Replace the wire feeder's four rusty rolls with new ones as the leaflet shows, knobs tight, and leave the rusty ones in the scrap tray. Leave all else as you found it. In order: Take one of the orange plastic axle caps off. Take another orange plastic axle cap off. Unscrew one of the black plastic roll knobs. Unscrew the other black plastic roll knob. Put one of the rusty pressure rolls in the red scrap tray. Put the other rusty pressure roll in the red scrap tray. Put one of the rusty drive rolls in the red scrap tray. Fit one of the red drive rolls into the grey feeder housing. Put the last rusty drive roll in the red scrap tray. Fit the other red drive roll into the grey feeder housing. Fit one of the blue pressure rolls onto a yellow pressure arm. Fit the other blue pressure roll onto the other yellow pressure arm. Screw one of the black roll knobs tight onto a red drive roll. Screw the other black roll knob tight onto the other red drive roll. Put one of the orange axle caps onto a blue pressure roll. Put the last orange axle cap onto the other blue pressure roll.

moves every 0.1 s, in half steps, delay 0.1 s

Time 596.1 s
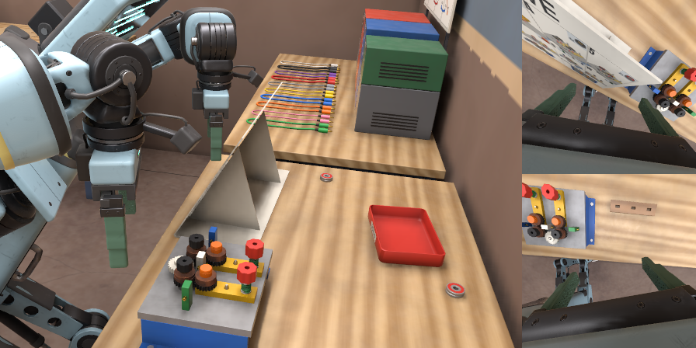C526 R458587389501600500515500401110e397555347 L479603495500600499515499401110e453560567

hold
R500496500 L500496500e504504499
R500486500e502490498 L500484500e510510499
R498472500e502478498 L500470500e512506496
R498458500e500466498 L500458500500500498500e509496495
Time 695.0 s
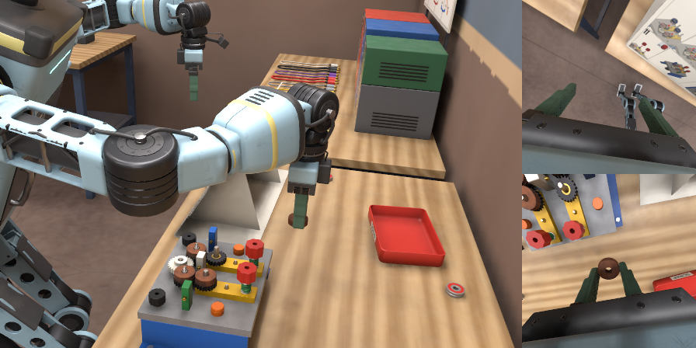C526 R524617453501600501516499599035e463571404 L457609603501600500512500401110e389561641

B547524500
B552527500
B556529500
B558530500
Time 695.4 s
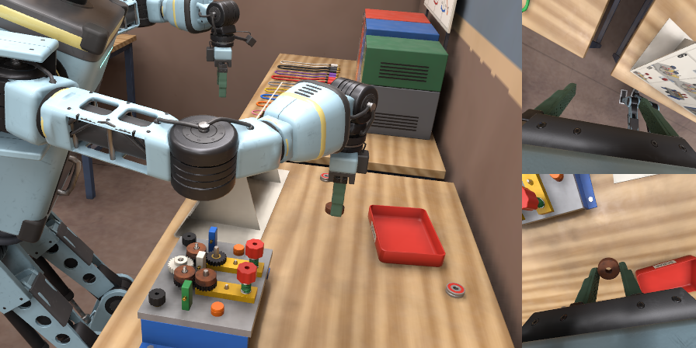C526 R544617466500600500516500599035e481571417 L477610617500600500512500401110e408561653

B558529500
B555528500
B550526500
B544523500
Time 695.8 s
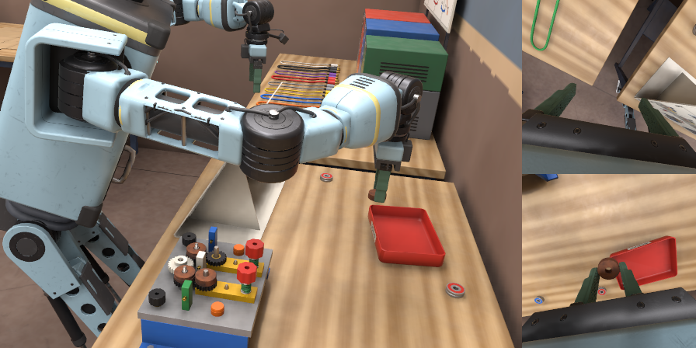C526 R567618482500600500516500599035e505571433 L501610633500600500512500401110e431561669

B537519500
B528514500
B518509500
hold
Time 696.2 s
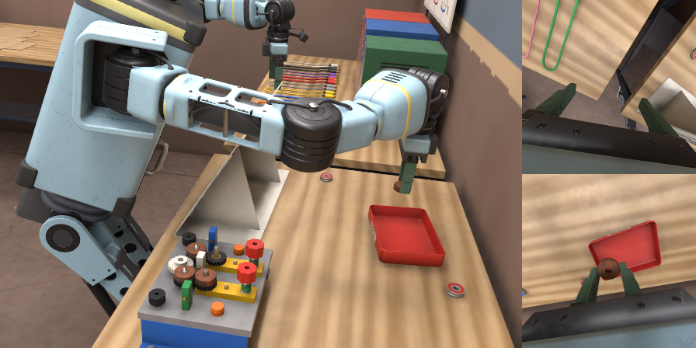C526 R582618492500600500516500599035e520571443 L515610642500600500512500401110e447561680

hold
hold
hold
hold
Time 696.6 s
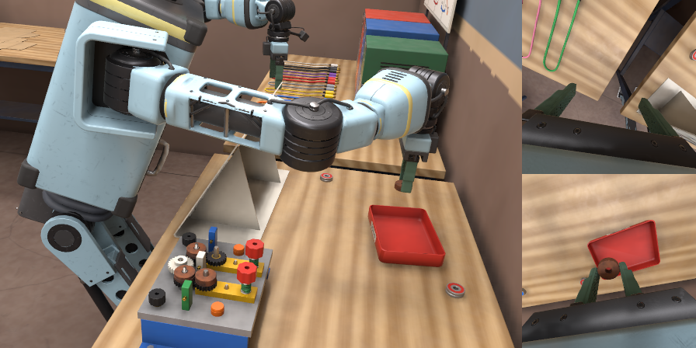C526 R581617492500600500516500599035e522571444 L515609642500600500512500401110e448561681

hold
hold
hold
R506532501
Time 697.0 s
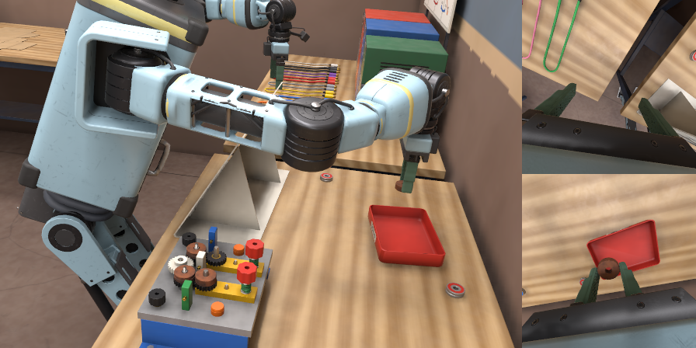C526 R581617492500600500516500599035e522571444 L515610642500600500512500401110e448561681

R513564502
R508578501
R502574502
R498574500
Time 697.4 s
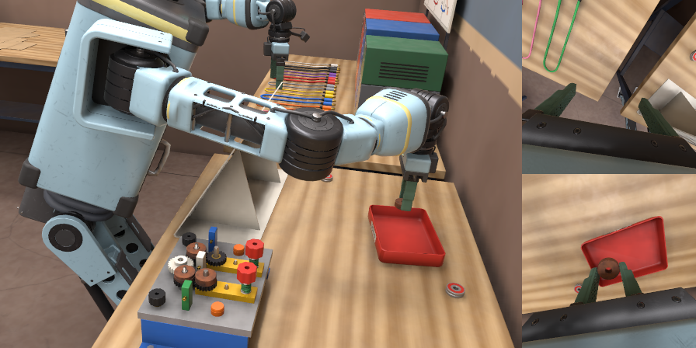C526 R583631492500600500516500599035e522576446 L515610643500600500512500401110e448561681

R500574500
R500574500
R500572500
R500558500
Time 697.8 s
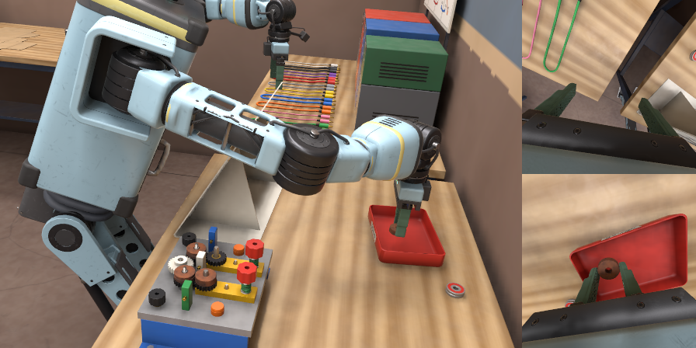C526 R583647492500600500516500599035e521584448 L515610643500600500512500401110e448561681

R498542500
R500524500e501504504
R500514500
hold
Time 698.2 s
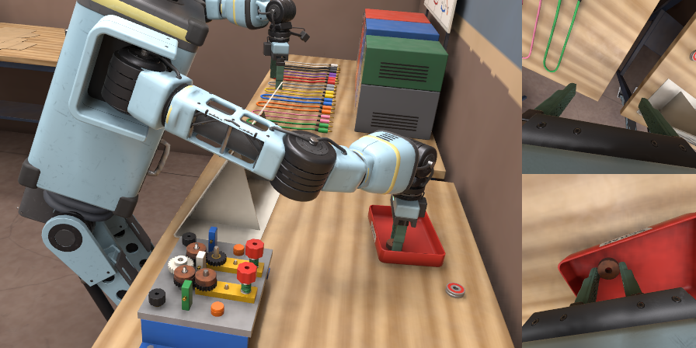C526 R583655492500600500516500599035e520588450 L515610643500600500512500401110e448561681

hold
R498504500
hold
R498504500500500500510
R498504500500500500508
hold
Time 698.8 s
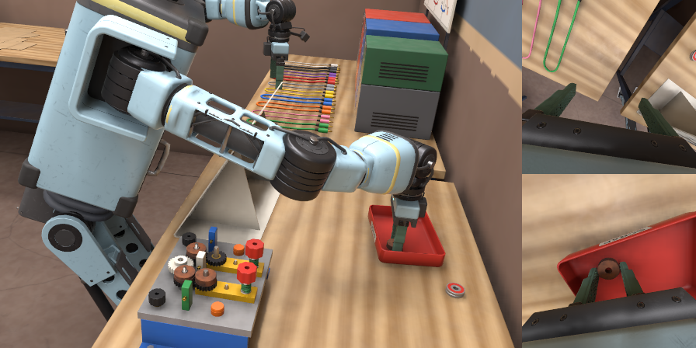C526 R583656492501600500516499599045e520588450 L515610643500600500512500401110e448561681

hold
R500498500
R500488500
R500474500
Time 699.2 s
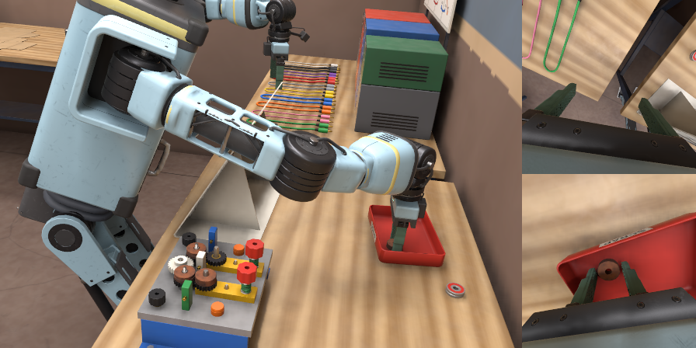C526 R583656492501600500516500599043e520588450 L515610643500600500512500401110e448561681

R500458500
R497448496
R482440481500498502500
R461442462500496502500
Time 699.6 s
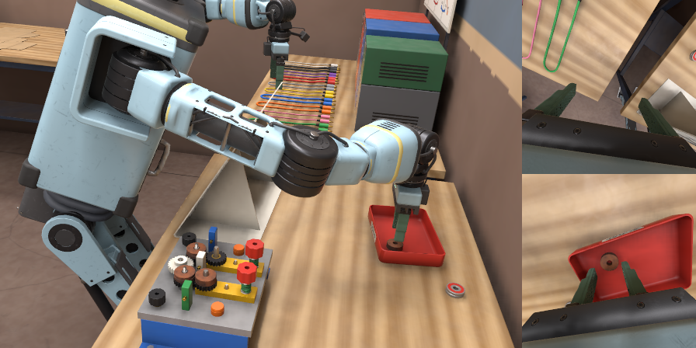C526 R582646492501600500516499599043e520585447 L515610643500600500512500401110e448561681

R441452443500496500500
R427464430500496500500
R422470425500496502500e442480405
R422470427500496502500e438476412
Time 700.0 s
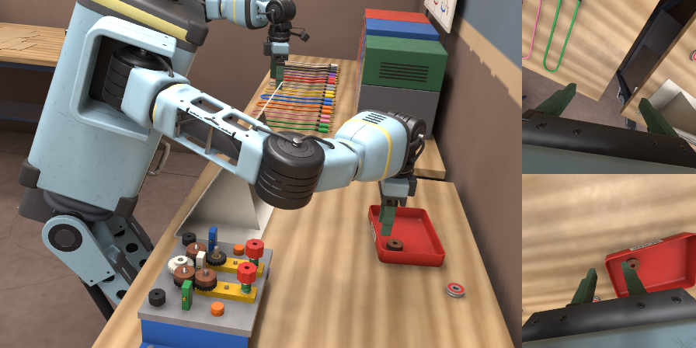C526 R569636479501600500513500599043e513581430 L515610642500600500512500401110e448561681

R420470427500496502500e430476415
R420470425502494502500e423476420
R420470425e418474427
R420470425500496502500e415472436
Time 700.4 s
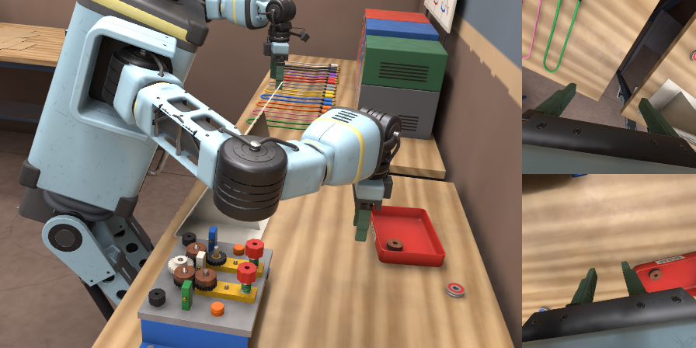C526 R552629463501600501509499600043e498576411 L515610643500600500512500401110e448561681

R420472425500496502500e408466439
R422470425500496502500
R422470427500496502500
R425472430500494502500
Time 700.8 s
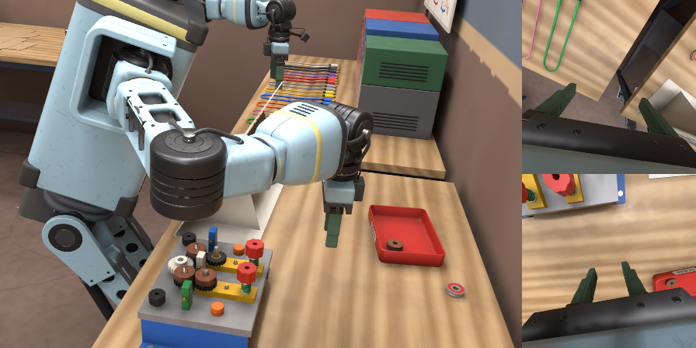C526 R534622447501600501506499600043e478569398 L515610643500600500512500401110e448561681

R439478444
R458484461500496500500
R480492479
hold
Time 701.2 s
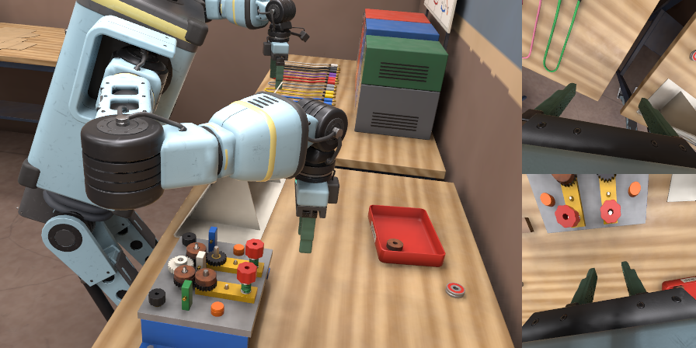C526 R523618436501600501503499600043e460562392 L515610643500600500512500401110e448561681

R500500500
hold
B499500499
B490502493
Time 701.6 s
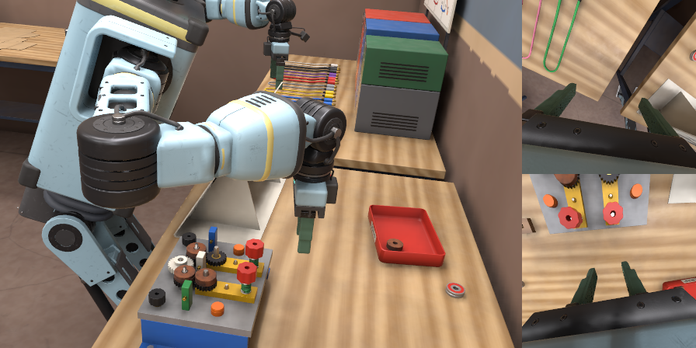C526 R522618436501600501503499600043e458562392 L515610643500600500512500401110e448561681

B476506482
B462509471
B453511464
B453512465
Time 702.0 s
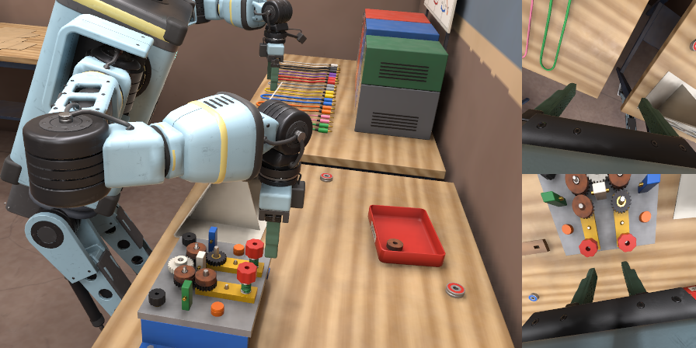C526 R504618431501600501509499600043e442562391 L510610638500600500506500400110e446561680

B461510471
B476506481
hold
hold
